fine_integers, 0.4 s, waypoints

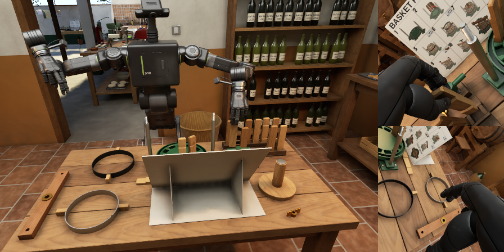R 409 -390 382, 0 0 -100, 77 64 0, 96, tips 15 -12 123, 23 106 124, 6 106 125, -10 40 66, -21 39 60. L 481 368 208, 0 0 -100, -98 21 0, 6, tips 15 -35 124, 25 -56 125, 6 -57 125, -10 -42 56, -22 -42 51. Base. Camera 1398 84 664, -89 7 -45, 9 100 -2
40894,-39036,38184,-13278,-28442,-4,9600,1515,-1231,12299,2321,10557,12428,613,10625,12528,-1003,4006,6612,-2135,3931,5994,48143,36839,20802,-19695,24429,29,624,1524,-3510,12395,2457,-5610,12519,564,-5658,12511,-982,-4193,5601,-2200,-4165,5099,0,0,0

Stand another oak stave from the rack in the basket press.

40898,-39033,38183,-13280,-28444,-7,9600,1493,-1192,12310,2308,10570,12422,619,10626,12529,-1010,4066,6593,-2155,3903,6017,51205,34109,25626,-13610,28235,-59,0,1807,-5922,11369,2181,-4501,12055,513,-4613,11968,-991,-4212,5584,-2166,-4167,5086,-7,-1,0
